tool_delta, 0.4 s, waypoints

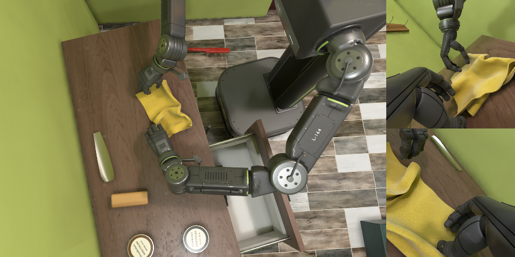R -131 906 345, -1 100 0, -87 -1 -50, 22, tips 13 22 104, 18 57 106, 3 57 105, -10 57 102, -23 59 91. L -97 897 179, -20 90 39, 41 43 -80, 35, tips 12 -16 104, 18 -63 105, 4 -63 105, -10 -64 102, -23 -65 92. Camera 1719, 1 98 22, 100 -1 0

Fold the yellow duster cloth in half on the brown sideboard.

R500500504501500500501t500500501i500500500m500502501r500500500l500500500 L499493505500500500501t500501500l500500500
